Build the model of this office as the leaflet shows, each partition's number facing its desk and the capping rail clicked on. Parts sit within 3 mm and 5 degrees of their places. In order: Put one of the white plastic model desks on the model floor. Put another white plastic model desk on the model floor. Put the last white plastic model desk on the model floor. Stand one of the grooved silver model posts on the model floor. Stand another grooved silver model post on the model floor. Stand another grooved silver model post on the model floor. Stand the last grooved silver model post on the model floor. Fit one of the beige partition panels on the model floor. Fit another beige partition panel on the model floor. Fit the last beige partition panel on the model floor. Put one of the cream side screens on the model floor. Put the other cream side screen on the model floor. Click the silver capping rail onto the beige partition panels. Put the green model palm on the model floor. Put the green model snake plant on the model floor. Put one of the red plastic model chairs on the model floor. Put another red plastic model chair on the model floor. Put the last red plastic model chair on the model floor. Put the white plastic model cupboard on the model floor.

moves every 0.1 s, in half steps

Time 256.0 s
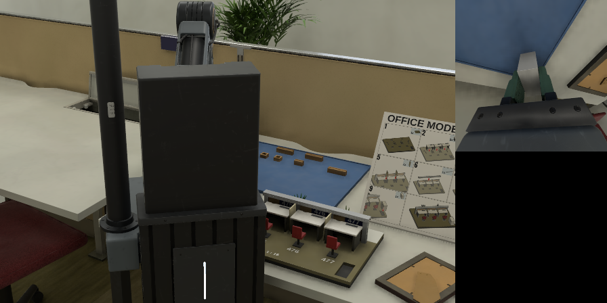C523 R482690684501599488508487401028e478573640

R500500500500500500494
hold
R500498500
R502494501
R500490500
R500486500
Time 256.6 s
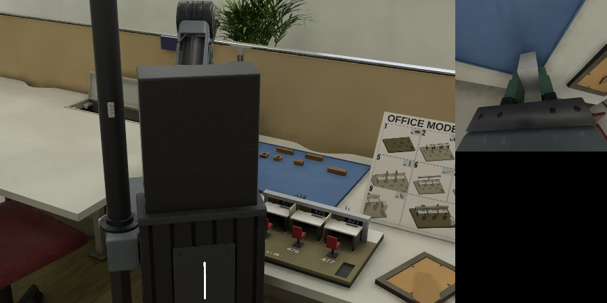C523 R482689684501599488508488401028e478572640

R498488499
hold
hold
hold
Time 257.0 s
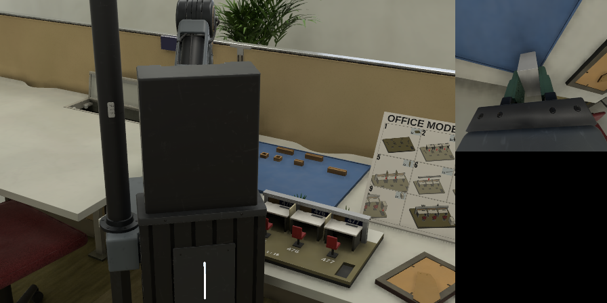C523 R482688684501599487508487401028e478571639

R502484501500502500500
R504464499500504500500
R507442492500508500500
R511428485500512500500
